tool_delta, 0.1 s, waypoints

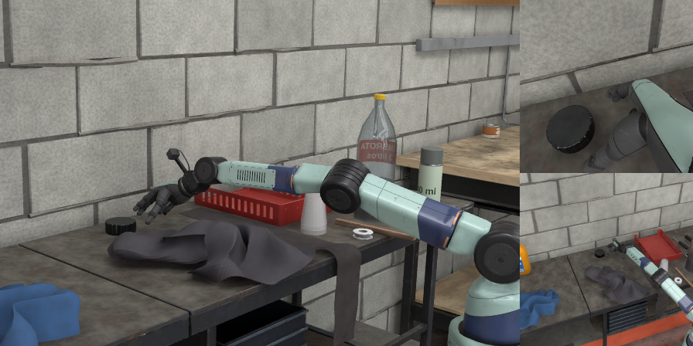R -297 585 2063, -65 71 -26, -36 1 93, 96, tips 15 -12 123, 23 106 124, 6 106 125, -10 41 66, -21 39 59. Camera 1524, 1 22 98, 100 -2 0

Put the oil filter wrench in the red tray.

R487500514500501500500t500500500i499500500m499500500r500499500l501500501
